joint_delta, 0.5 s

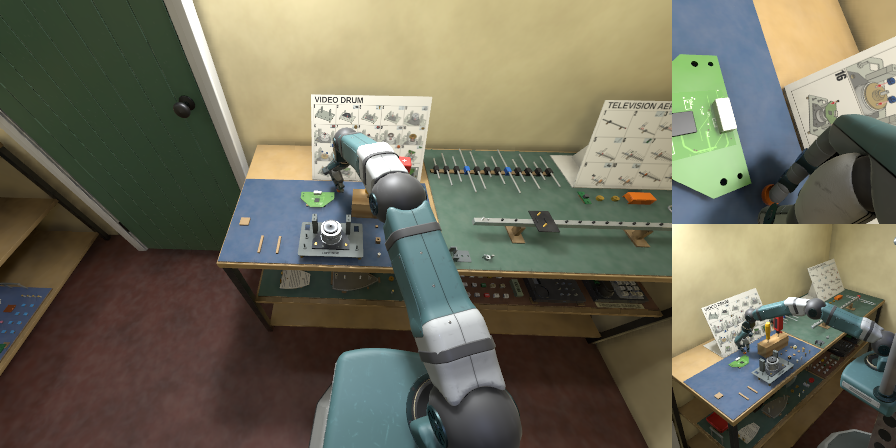R joints -24 67 47 46 -17, 706 295 24, -18 -27 -95, 75 59 -31, 0, tips 15 36 125, 16 58 125, 6 44 74. Torso joints 571. Base. Head 10 53. Camera 12 186 729, 59 11 -80, 18 -98 0

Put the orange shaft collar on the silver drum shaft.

R496505495500499502t500500500i499505502m500500500 E499500
